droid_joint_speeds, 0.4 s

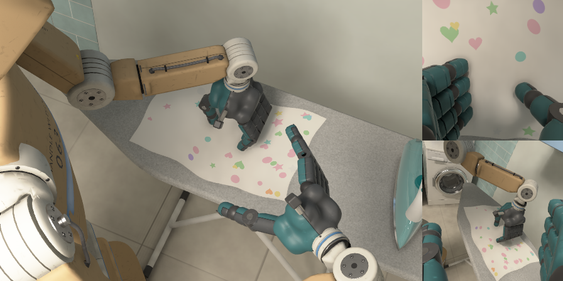R joints 20 31 91 104 -98 -3, 460 -152 1205, -14 93 -34, 90 26 34, 156, tips 0 -96 181, 43 93 184, 14 93 184, -14 93 184, -43 93 184. L joints 27 -3 69 -1 -93 -36, 543 150 907, 1 -1 -100, -70 71 -2, 70, tips 0 49 181, 43 -46 183, 14 -46 183, -14 -46 183, -43 -46 183. Torso joints 740. Camera 113 -587 2240, 23 46 -86, 92 -38 5

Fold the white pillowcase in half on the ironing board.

[0.01, 0.00, -0.02, -0.01, 0.00, 0.00, 0.00, 0.000, 0.000, 0.000, 0.000, 0.000, 0.000, 0.000, 0.000, 0.000, 0.000, 0.000, 0.000, 0.000, 0.000, 0.000, 0.01, 0.00, -0.05, 0.01, 0.04, 0.00, 0.55, 0.000, 0.000, 0.000, 0.000, 0.000, 0.000, 0.000, 0.000, 0.000, 0.000, 0.000, 0.000, 0.000, 0.000, 0.000, 0.000]
